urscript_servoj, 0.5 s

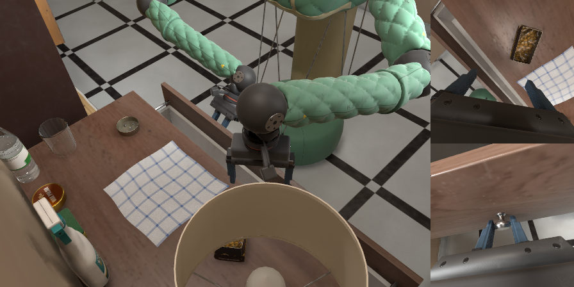R joints 71 11 -101 102 23 -86 101, 718 187 75, 70 1 -71, 1 -100 0, 34. L joints 70 51 -49 72 69 -110 53, 899 577 358, 0 0 -100, 65 -76 0, 105. Torso joints 579. Camera 1242 896 1008, -39 -53 -75, -75 66 -7
servoj([1.2327, 0.1886, -1.7696, 1.7822, 0.4021, -1.4997, 1.7543]) # right
rq_move(176) # right
servoj([1.2297, 0.8874, -0.8467, 1.2558, 1.1988, -1.9169, 0.9273]) # left
rq_move(12) # left
set_torso([0.579])

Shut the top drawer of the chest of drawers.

servoj([1.2580, 0.1713, -1.7409, 1.5842, 0.4377, -1.3499, 1.6569]) # right
rq_move(199) # right
servoj([1.2290, 0.8881, -0.8462, 1.2575, 1.1994, -1.9170, 0.9281]) # left
